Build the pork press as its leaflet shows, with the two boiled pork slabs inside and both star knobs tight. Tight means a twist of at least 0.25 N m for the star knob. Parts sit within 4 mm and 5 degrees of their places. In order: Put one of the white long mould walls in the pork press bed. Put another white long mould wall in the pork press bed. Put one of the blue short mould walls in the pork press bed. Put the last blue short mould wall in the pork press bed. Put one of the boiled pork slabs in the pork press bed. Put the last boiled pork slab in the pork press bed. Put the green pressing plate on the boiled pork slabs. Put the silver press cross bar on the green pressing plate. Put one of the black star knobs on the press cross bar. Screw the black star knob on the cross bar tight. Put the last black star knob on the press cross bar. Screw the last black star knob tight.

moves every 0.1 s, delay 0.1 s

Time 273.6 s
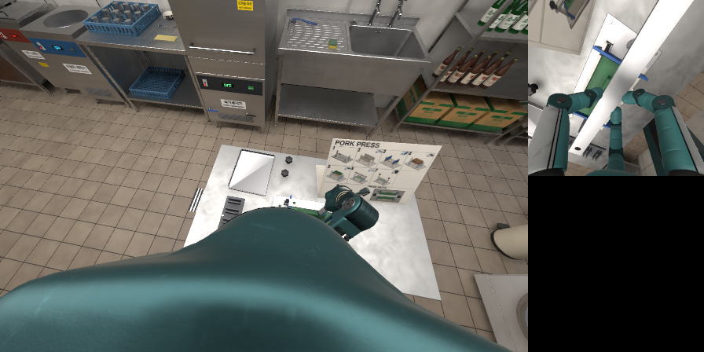C561 R558661300501600502483502401027t500470652i516509649m485509651e511644252

R475502503i499488497m507486494
R478507503i499488497m507486494
R483511502i499488497m507486494
R492513501i499488497m507486494
R498511500i499488497m507486494
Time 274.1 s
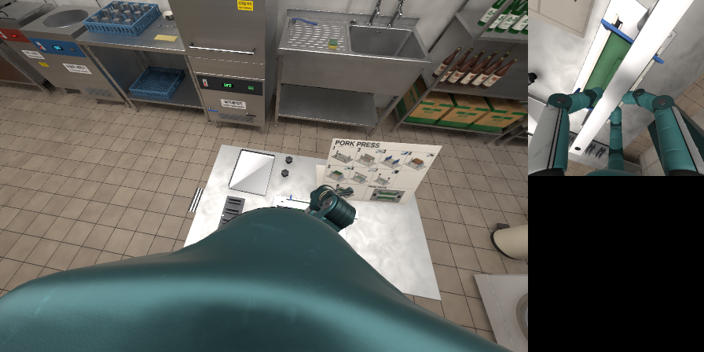C561 R549665301501600502483502401027t500470652i516509649m485509651e504645247

Ri499488497m507486494
Ri499488497m507486494
Ri499488497m507486494
Ri499488497m507486494
Ri499488497m507486494
Ri499488497m507486494
Ri499488497m507486494
Ri499488497m507486494
Ri499488497m507486494
Ri499488497m507486494
Ri499488497m507486494
Ri499488497m507486494
Ri499488497m507486494
R499499501i499488497m507486494
R499500502i499488497m507486494
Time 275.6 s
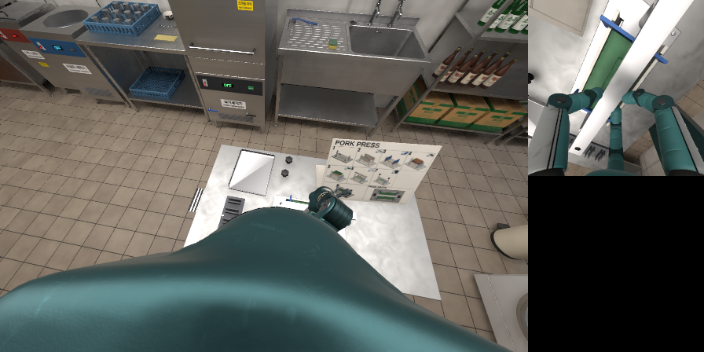C561 R549667301501600502483502401027t500470652i516509649m485509651e503645246

R499500503i499488497m507486494
Ri499488497m507486494
R499499501i499488497m507486494
Ri499488497m507486494
Ri499488497m507486494
Ri499488497m507486494
Ri499488497m507486494
Ri499488497m507486494
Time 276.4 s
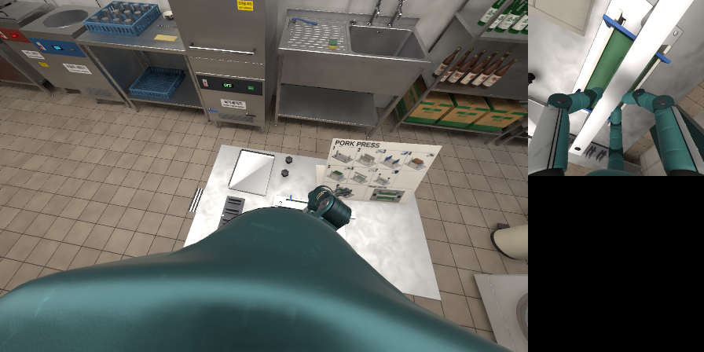C561 R549667302501600502483502401027t500470652i516509649m485509651e503645246

Ri499488497m507486494
Ri499488497m507486494
Ri499488497m507486494
Ri499488497m507486494
Ri499488497m507486494
Ri499488497m507486494
Ri499488497m507486494
R500500500i499488497m507486494
Ri499488497m507486494
R500501499i499488497m507486494
Ri499488497m507486494
R500501499i499488497m507486494
Ri499488497m507486494
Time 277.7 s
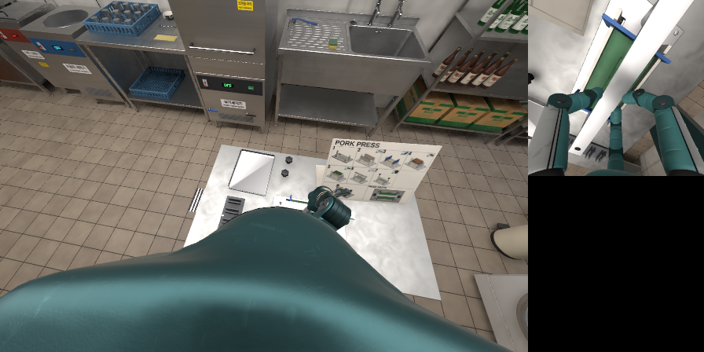C561 R549668302501600502483502401027t500470652i516509649m485509651e503645246

R500501500i499488497m507486494
Ri499488497m507486494
R500500500i499488497m507486494
R500500500i499488497m507486494
R500501500i499488497m507486494
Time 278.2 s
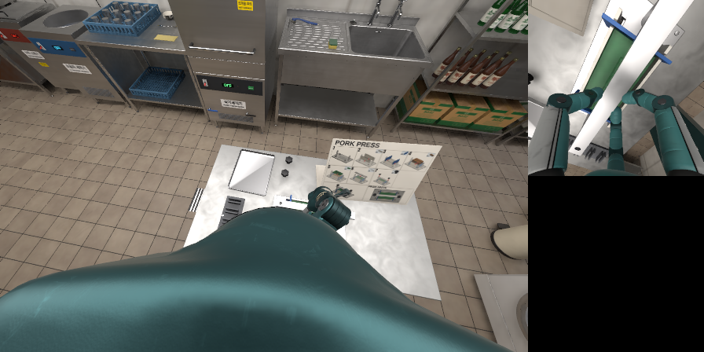C561 R549668302501600502483502401027t500470652i516509649m485509651e502645246

R500501500i499488497m507486494
Ri499488497m507486494
R500500499i499488497m507486494
Ri499488497m507486494
R500500500i499488497m507486494
Ri499488497m507486494
Ri499488497m507486494
Ri499488497m507486494
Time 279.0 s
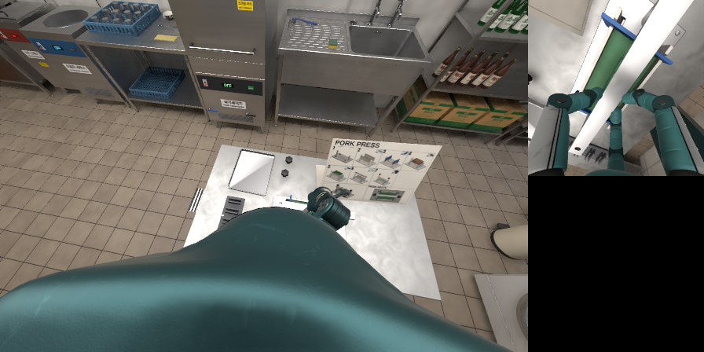C561 R549669302501600502483502401027t500470652i516509649m485509651e502645245

Ri499488497m507486494
Ri499488497m507486494
Ri499488497m507486494
Ri499488497m507486494
Ri499488497m507486494
Ri499488497m507486494
Ri499488497m507486494
Ri499488497m507486494
Ri499488497m507486494
Ri499488497m507486494
Ri499488497m507486494
R500501499i499488497m507486494
R500503499i499488497m507486494
R499503500i499488497m507486494
R499503500i499488497m507486494
R500503500i499488497m507486494
R500503499i499488497m507486494
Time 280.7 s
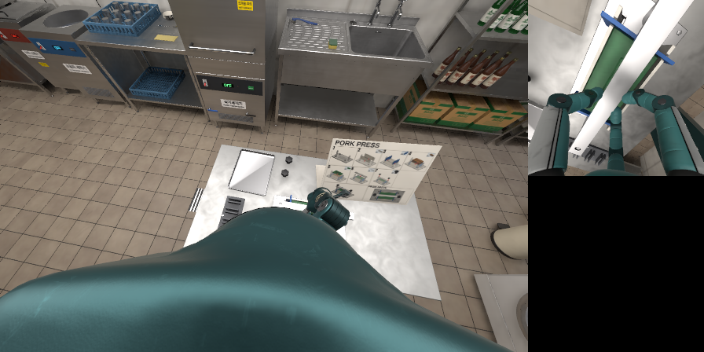C561 R549671302501600502483502401027t500470652i516509649m485509651e501645245

R500502500i499488497m507486494
R500502500i499488497m507486494
R500502500i499488497m507486494
R500502500i499488497m507486494
R500502500i499488497m507486494
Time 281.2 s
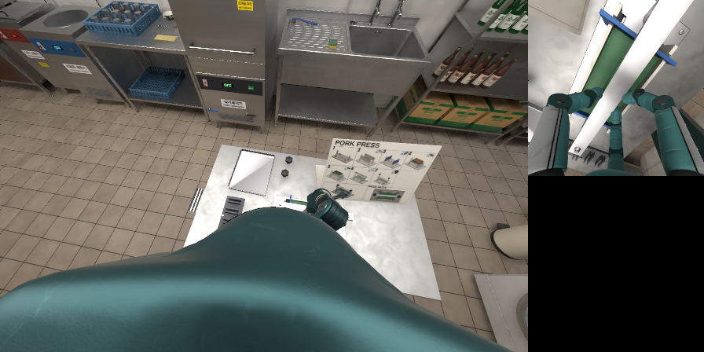C561 R549673302501600502483502401027t500470652i516509649m485509651e501645244

Ri499488497m507486494
R499501500i499488497m507486494
Ri499488497m507486494
R500501500i499488497m507486494
R500501500i499488497m507486494
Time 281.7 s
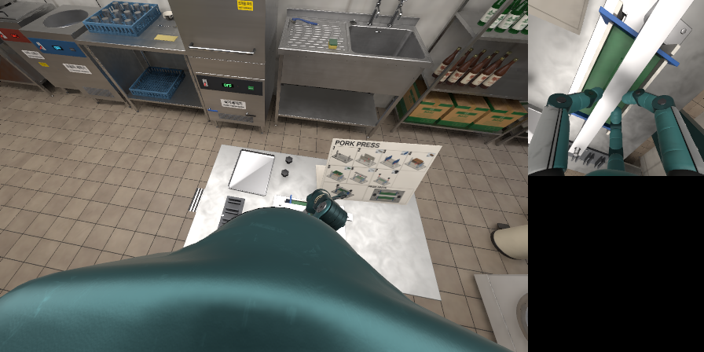C561 R549674302501600502483502401027t500470652i516509649m485509651e500645244

R500501500i499488497m507486494
R500501500i499488497m507486494
R500502499i499488497m507486494
Ri499488497m507486494
R500499500i499488497m507486494
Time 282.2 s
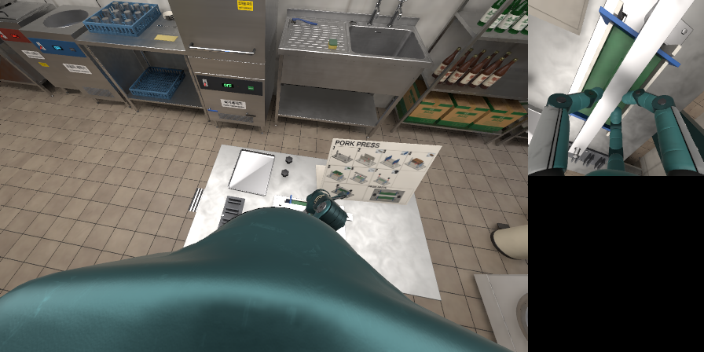C561 R549674302501600503483503401027t500470652i516509649m485508651e500645244

Ri499488497m507486494
Ri499488497m507486494
Ri499488497m507486494
Ri499488497m507486494
Ri499488497m507486494
Ri499488497m507486494
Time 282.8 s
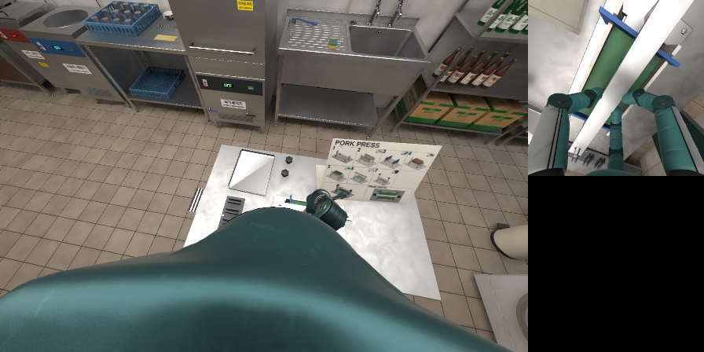C561 R549674302501600502483503401027t500470652i516509649m485509651e500645244

Ri499488497m507486494
Ri499488497m507486494
Ri499488497m507486494
Ri499488497m507486494
Ri499488497m507486494
Ri499488497m507486494
Ri499488497m507486494
Ri499488497m507486494
Ri499488497m507486494
Ri499488497m507486494
R500500500t500511496i499496499m504494497
Rt500499500i499500500m501500500
Ri501500500m499500500
Rt500499500i502501500m498501500
Rt500499500i502501500m498501500
Rt500498500i503502500m497502500
Rt500492500i512507502m487508501
Rt500489499i519511502m479512500
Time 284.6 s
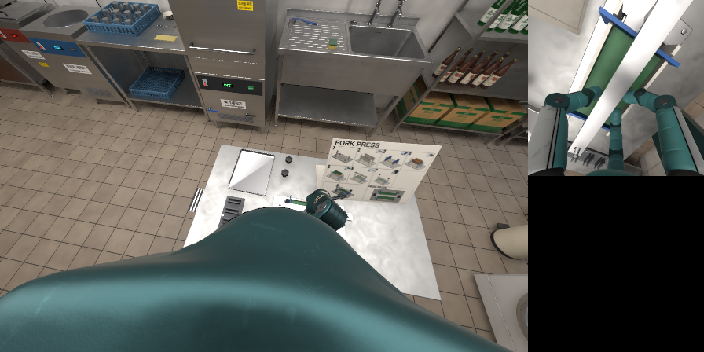C561 R549674302501600502483503401034t500466653i519511650m482510651e500645244

Rt500493499i515509502m482510500
Rt500498499i508505501m491505500
Rt500502500
hold
hold
hold
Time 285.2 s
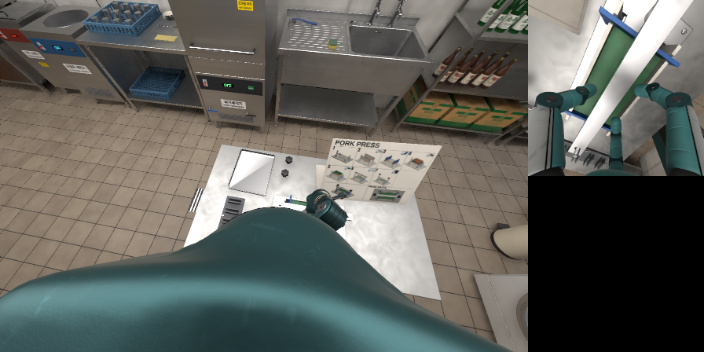C561 R549674302501600502483503401064t500459652i534520652m465520652e500645244

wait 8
R500493500
R500485500
R500475502
R500470506500499500500
R497475517500497500500
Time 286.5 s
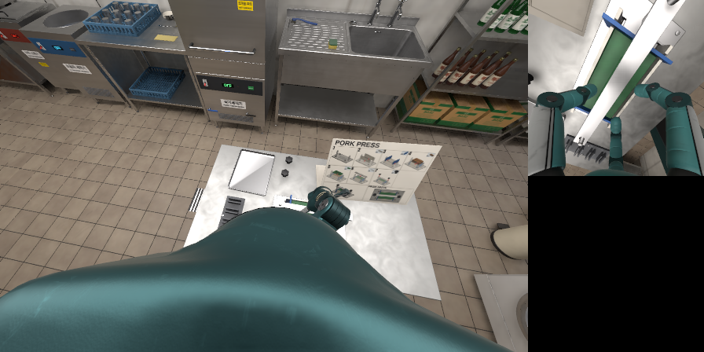C561 R549665303502600503484503401064t500459652i534520652m465520652e504645247

R495485528500495500500
R493495534499493500500
R493501536499493500500
R492503537500493500500
R492503536500493501500
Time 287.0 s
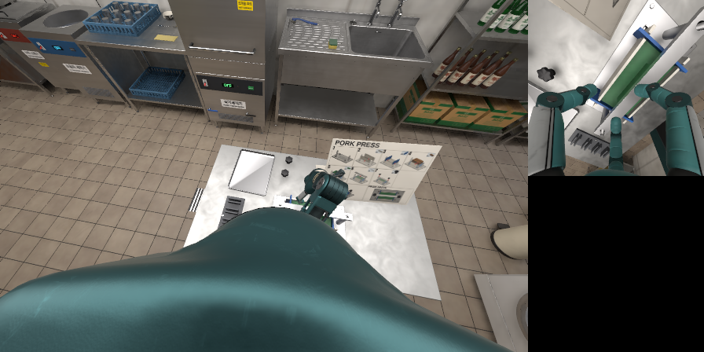C561 R546662319502600502494502400064t500459652i534520652m465520652e511643258

R492503536500493501500
R492503536500493500500
R492503536501493500500
R493503535501493500500
R493503535501493500500
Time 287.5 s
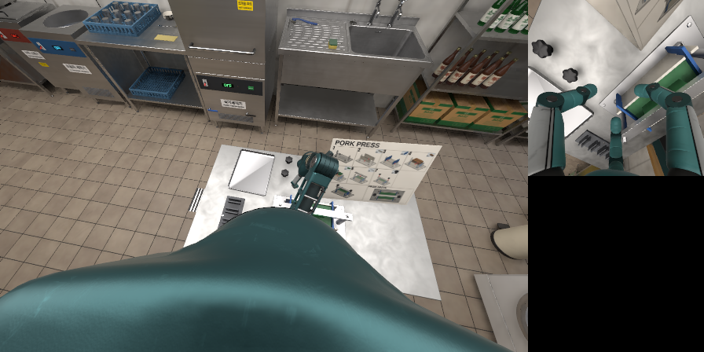C561 R542664338501600501507501400064t500459652i534520652m465520652e515640270

R494503535500493500500
R493503535500493500500
R493503536500493500500
R492503535500494500500
R492502535501494500500
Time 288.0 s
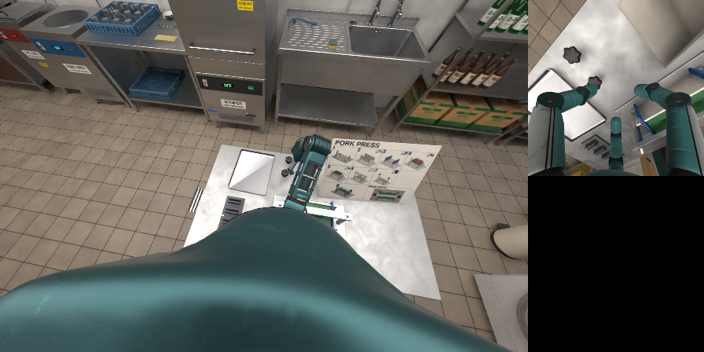C561 R538666356501600500519500402064t500459652i534520652m465520652e517634283

R492502535501493500500
R493503535500493500500
R494504535500493500500
R494507533501494500500
R494514528501495501500
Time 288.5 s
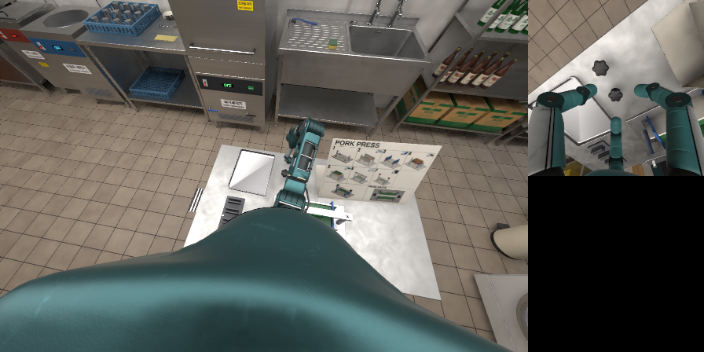C561 R535668374501600500530500405064t500459652i534520652m465520652e519625296

R495523522500496500500
R498530515
R501534509501499500500
R502529504
R502521502
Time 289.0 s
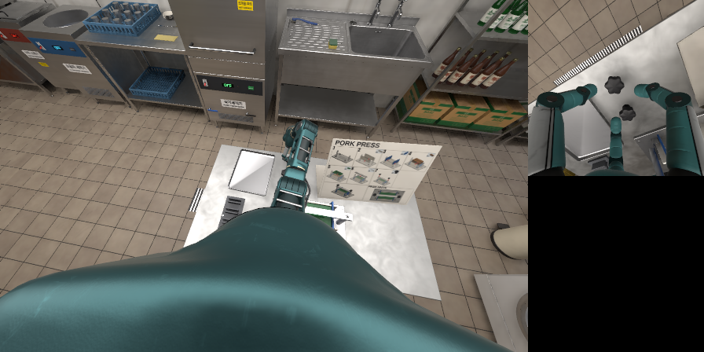C561 R534682381500600499534499406064t500459652i534520652m465520652e520620302

R500511501
R500504500
hold
hold
hold
hold
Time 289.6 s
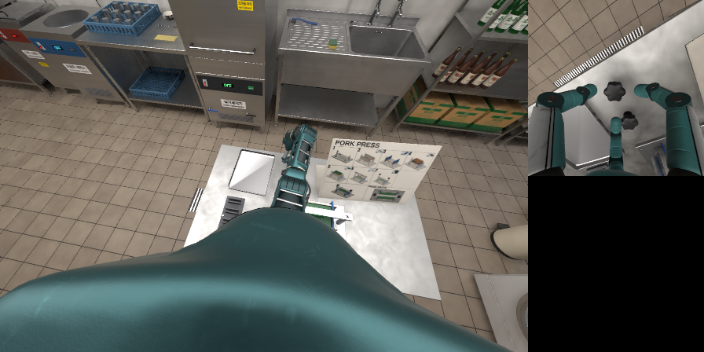C561 R534685381500600500534500406064t500459652i534520652m465520652e520620302

hold
R499504500
R498508500
R498510501
R498509501
R499509501
R499510500
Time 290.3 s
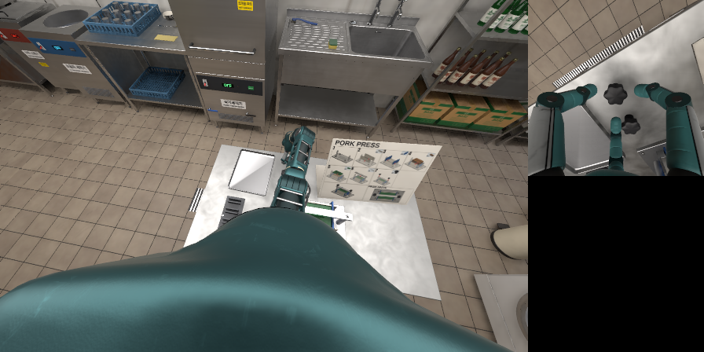C561 R533689381500600500534500406064t500459652i534520652m465520652e520620303

R500507500
R500506500
R500504500
R500504500
R500504500
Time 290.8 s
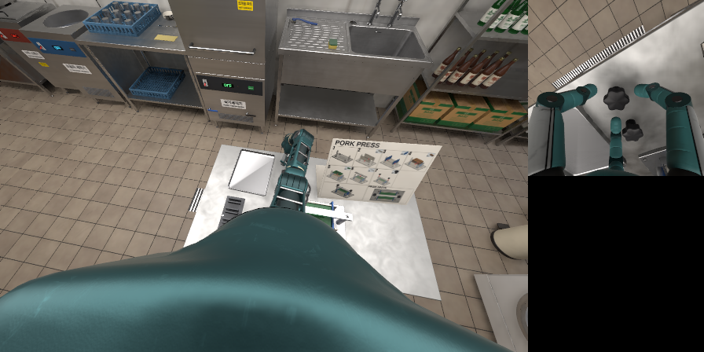C561 R533692382500600500534500406064t500459652i534520652m465520652e520619304

R500503500
hold
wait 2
Rt500504500i496498500m503498500
hold
Rt500504500m504498500
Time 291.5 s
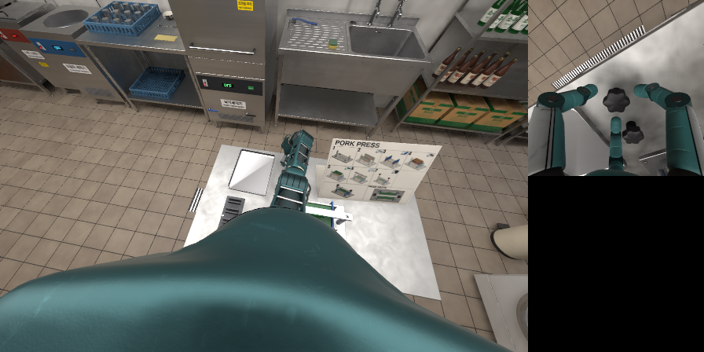C561 R533693382500600500534500406059t500462652i532519652m467519652e520618304

Rt500504500i497498500m503498500
Rt500504501i497498501m503498501
Rt500504501i497498501m503498501
Rt500505500i497498500m504498500
Rt500506500i495497500m505497500
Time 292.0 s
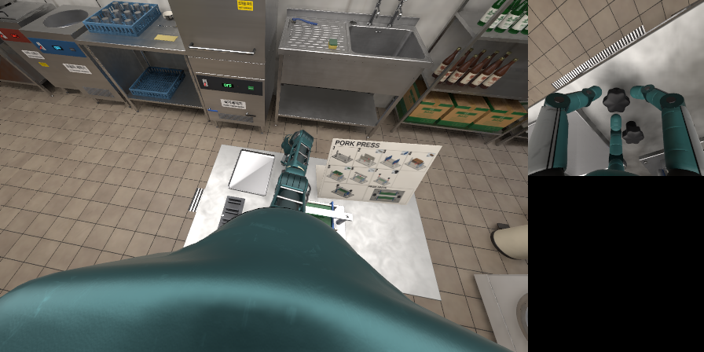C561 R533693382500600500534500406049t500468653i528516653m471517653e520618304

Rt500506500i495497500m505497500
Rt500506500
Rt500506500i495497500m504497500
Rt500500499i500500499m505497500
Ri500500499
